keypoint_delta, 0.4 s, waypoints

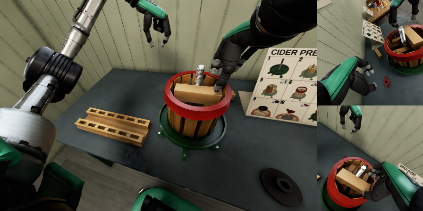R 134 166 236, -11 99 5, 27 -2 96, 50, tips 15 14 125, 21 79 126, 4 79 125, -13 79 122, -27 82 109. L -14 147 473, 0 100 0, -100 0 -3, 26, tips 14 -22 124, 24 -62 125, 7 -62 125, -10 -42 56, -21 -41 51. Base. Camera 469, -7 73 68, 100 9 0

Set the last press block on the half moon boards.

R523495506499501495502501504t500497500i500503500m500503500r500503500l500503500 L500500500495500500504500501t500500500i500499500m500500500r500500500l500500500 B500500500
